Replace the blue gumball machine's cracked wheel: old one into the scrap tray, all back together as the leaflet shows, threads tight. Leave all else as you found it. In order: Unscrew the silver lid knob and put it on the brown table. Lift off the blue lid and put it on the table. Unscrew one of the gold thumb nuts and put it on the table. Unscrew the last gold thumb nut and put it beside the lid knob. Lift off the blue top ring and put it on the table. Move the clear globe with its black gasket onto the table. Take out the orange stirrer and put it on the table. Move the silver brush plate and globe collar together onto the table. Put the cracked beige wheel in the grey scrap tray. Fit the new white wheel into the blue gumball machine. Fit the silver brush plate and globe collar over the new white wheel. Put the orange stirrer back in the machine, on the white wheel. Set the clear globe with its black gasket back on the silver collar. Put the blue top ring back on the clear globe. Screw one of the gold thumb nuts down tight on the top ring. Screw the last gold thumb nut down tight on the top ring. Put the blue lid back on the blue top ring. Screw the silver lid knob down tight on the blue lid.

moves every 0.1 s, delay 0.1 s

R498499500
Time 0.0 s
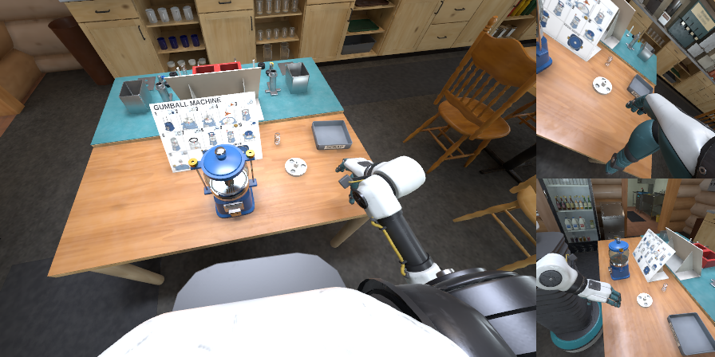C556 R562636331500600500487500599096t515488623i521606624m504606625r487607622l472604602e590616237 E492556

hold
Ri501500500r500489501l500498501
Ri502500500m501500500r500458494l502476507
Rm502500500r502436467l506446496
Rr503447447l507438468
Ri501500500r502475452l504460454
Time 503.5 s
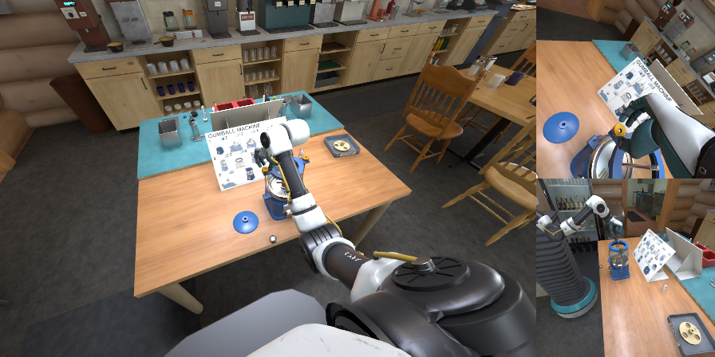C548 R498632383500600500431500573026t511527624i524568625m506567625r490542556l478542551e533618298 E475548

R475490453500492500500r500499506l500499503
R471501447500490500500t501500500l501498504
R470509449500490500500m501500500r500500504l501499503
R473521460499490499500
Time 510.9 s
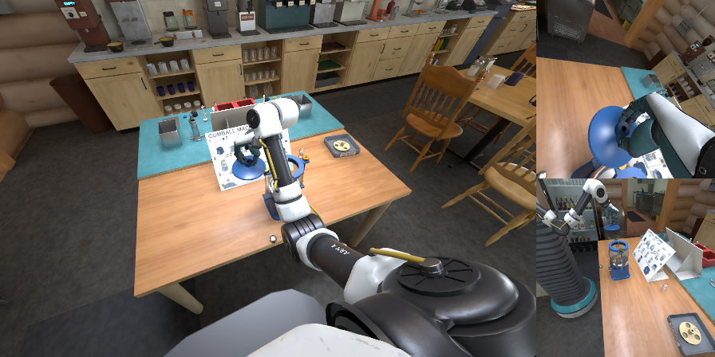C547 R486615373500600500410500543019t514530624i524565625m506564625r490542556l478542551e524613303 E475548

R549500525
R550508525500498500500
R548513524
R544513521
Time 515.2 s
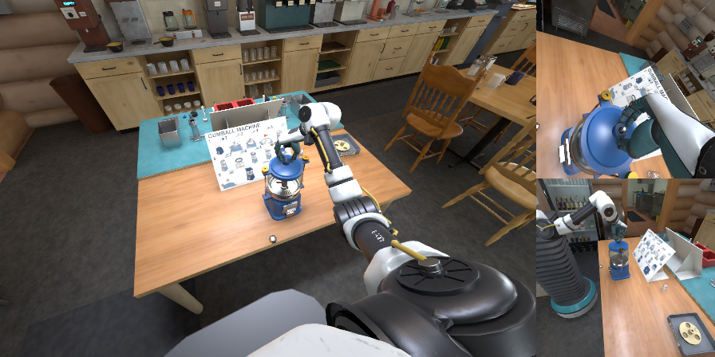C548 R518629390500600499408501540025t514527624i524568625m506567625r490543556l478542551e554606309 E475548

R491489466r500498506l500499504
R487503453r500499504l500499503
R485512445r500500503l500501504
R485515445r500500502l501499504
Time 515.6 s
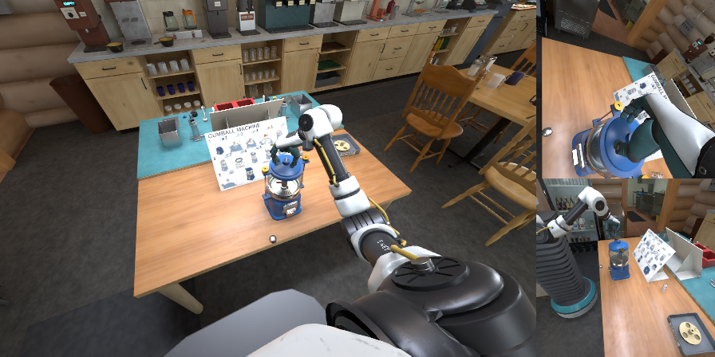C548 R515626377500600499408501540040t515520624i524575626m506575625r490541561l478540555e558611304 E475548

R485522449r500500502l501499504
R486531454r500500502
R488540463r500500502
R490547472500499500500r500500502
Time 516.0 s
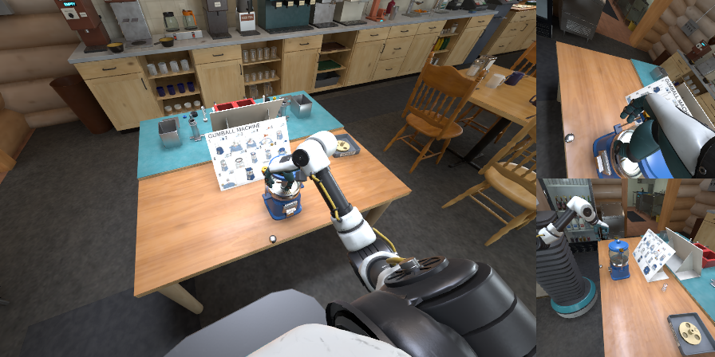C547 R510636359500600499408500540040t515519624i524575626m506575625r490540564l479539559e562621288 E475548

R493553483r500500502
R496556490
R499556496
R500557498
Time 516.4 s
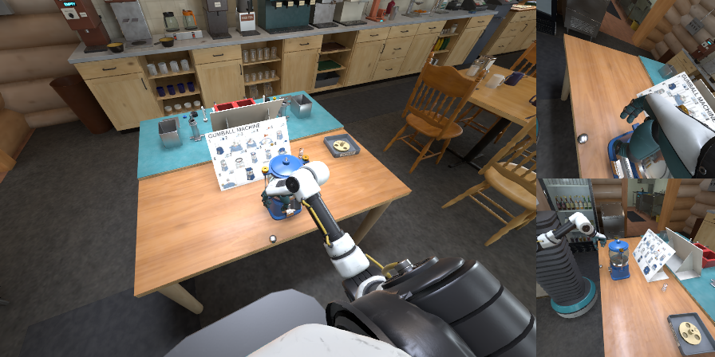C547 R508657352500600499408500539041t515519624i524575626m506575625r490540566l479539559e558628275 E475548

R500557499
R499558498
R499555498
R499550498
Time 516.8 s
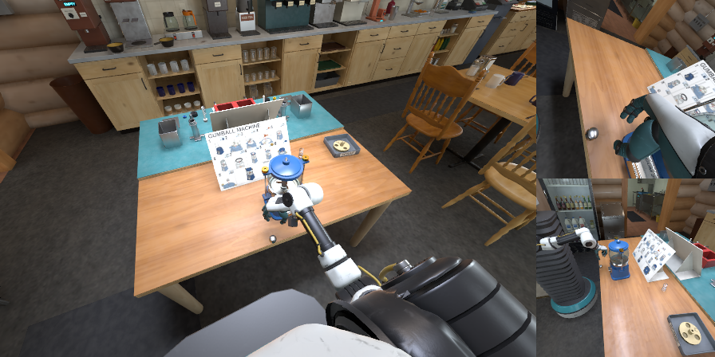C547 R508680352500600499408501539041t515519624i524575626m506575625r490540566l479539559e553630270 E475548

R500538499
R500527500
R500513500
hold
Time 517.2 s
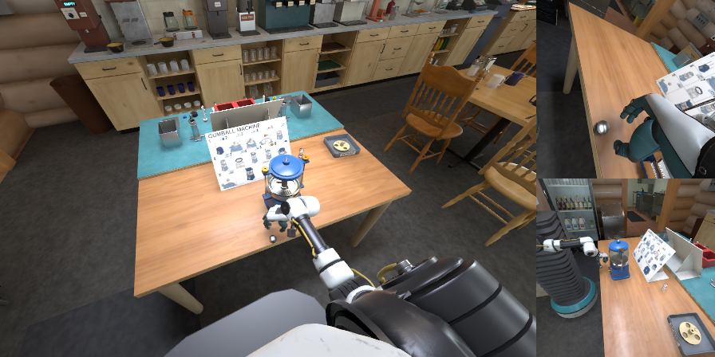C547 R508694352500600499408500539041t515519624i524575626m506575625r490540566l479539559e550631270 E475548

hold
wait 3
R499498501
hold
hold
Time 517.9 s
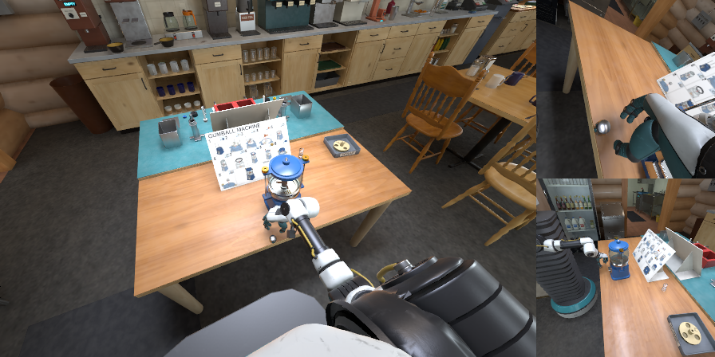C547 R508695352500600499408500539041t515519624i524575626m506575625r490540566l479539559e549631270 E475548

hold
R499504493t500498501i500501500m501502501
R498510487
R497516485t500498500m500501500
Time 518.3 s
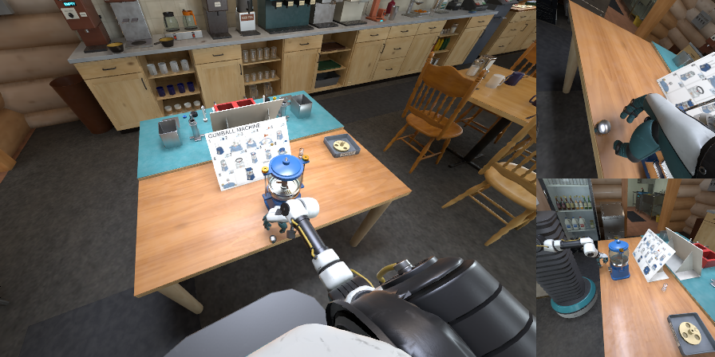C547 R508696351500600499408500539042t515518624i524575626m506576625r490540566l479539559e549631270 E475548

R497516489
R498516493
R499515496
R499509499
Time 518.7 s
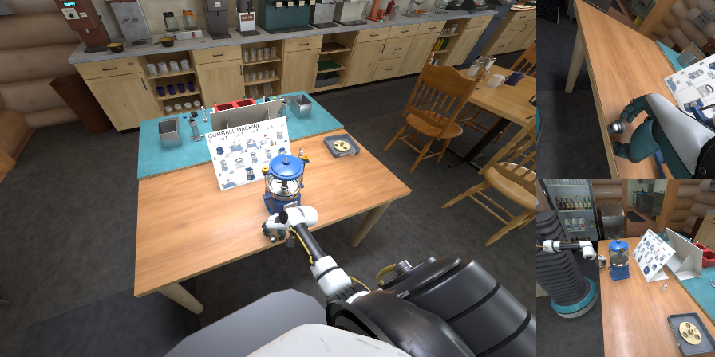C547 R507703347500600499408500539044t515517624i524576626m506576625r490540566l479539559e548632267 E475548

R499503500
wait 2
Rt500512500i500487500m500488500
hold
Rt500512500i500491499m500489500
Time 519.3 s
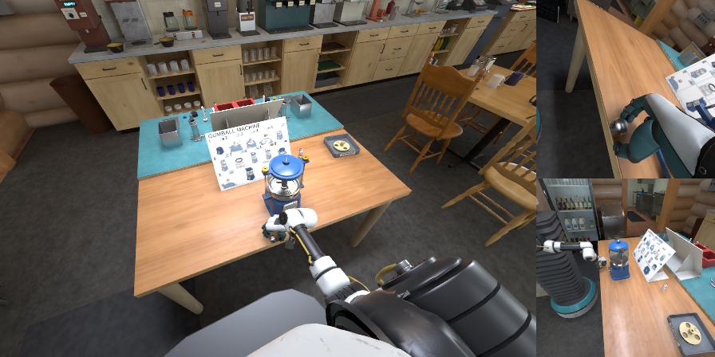C547 R507705347500600499408500539041t515519624i524574626m506574625r490540566l479539559e547631267 E475548

Rt500503500i499499499
Rt501504499i499494498m500499499
Rt502510497i498490498m500497498r500500497l500500498
Rt502516495i498486497m500494497l501500497
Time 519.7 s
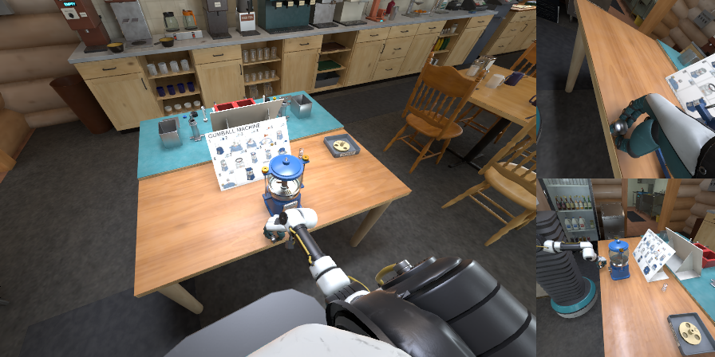C547 R507705347500600499408500539024t514527624i524568626m506563625r490540566l479539559e547631267 E475548

Rm500495498
Rt503516496i498486497m500495499r500500497l501501497
R500499500500501500500i498485496m500497499
R500495500r500500497l500500498
